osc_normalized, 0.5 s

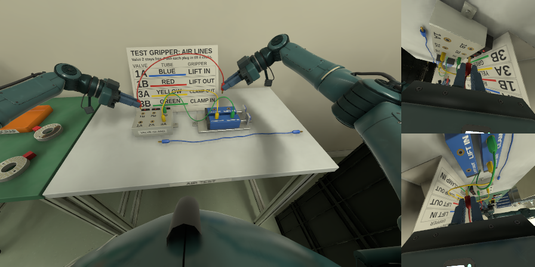R 646 -144 155, 8 76 -64, -99 11 0, 13. L 626 209 105, 23 -74 -63, 95 30 0, 13. Base. Head -4 45. Camera 110 -6 435, 70 -5 -71, -8 -100 0

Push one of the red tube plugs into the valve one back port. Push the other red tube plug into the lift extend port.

[-0.023, 0.013, -0.303, 0.000, 0.000, 0.000, 0.99, 0.000, 0.000, 0.000, 0.000, 0.000, 0.000, 0.99, 0.000, 0.000, 0.000, 0.000, 0.000]
